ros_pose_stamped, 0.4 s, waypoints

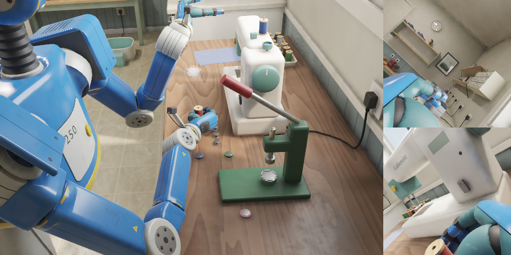R 390 352 71, -24 94 -25, 97 25 0, 21, tips 15 28 124, 21 64 125, 4 65 125. L 429 479 379, 82 57 5, 57 -80 -18, 96, tips 15 12 123, 21 -106 124, 4 -106 125. Camera 419 -664 716, -5 82 -57, 100 2 -5
right_pose: {position: {x: 0.3898, y: 0.3516, z: 0.0715}, orientation: {x: -0.484, y: -0.624, z: -0.375, w: 0.486}}
right_gripper: {position: 0.0214}
right_thumb: {thumb_x: 0.0151, thumb_y: 0.0278, thumb_z: 0.1244}
right_index: {index_x: 0.0209, index_y: 0.0638, index_z: 0.1254}
right_middle: {middle_x: 0.0043, middle_y: 0.0647, middle_z: 0.1250}
left_pose: {position: {x: 0.4291, y: 0.4785, z: 0.3787}, orientation: {x: -0.673, y: -0.146, z: -0.670, w: 0.277}}
left_gripper: {position: 0.0960}
left_thumb: {thumb_x: 0.0151, thumb_y: 0.0119, thumb_z: 0.1231}
left_index: {index_x: 0.0212, index_y: -0.1056, index_z: 0.1243}
left_middle: {middle_x: 0.0040, middle_y: -0.1061, middle_z: 0.1253}

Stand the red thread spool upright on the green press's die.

right_pose: {position: {x: 0.4358, y: 0.2035, z: 0.0808}, orientation: {x: -0.620, y: -0.486, z: -0.485, w: 0.380}}
right_gripper: {position: 0.0067}
right_thumb: {thumb_x: 0.0171, thumb_y: 0.0460, thumb_z: 0.1193}
right_index: {index_x: 0.0208, index_y: 0.0511, index_z: 0.1215}
right_middle: {middle_x: 0.0044, middle_y: 0.0599, middle_z: 0.1237}
left_pose: {position: {x: 0.4283, y: 0.4779, z: 0.3793}, orientation: {x: -0.672, y: -0.146, z: -0.671, w: 0.277}}
